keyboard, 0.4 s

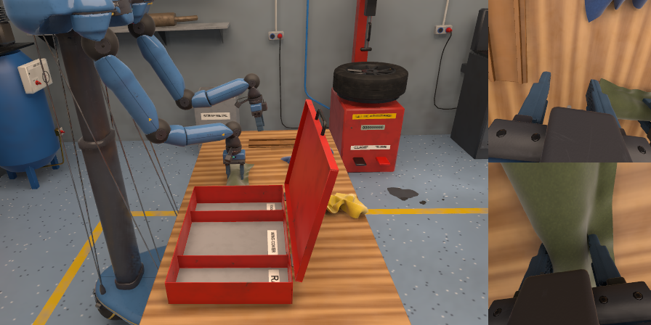R -72 814 1464, 0 100 0, 100 0 -5, 50. L 54 671 1695, 17 99 -2, -12 0 -99, 50. Base. Camera 834, -2 45 89, 100 4 0

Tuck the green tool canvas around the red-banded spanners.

R> z12
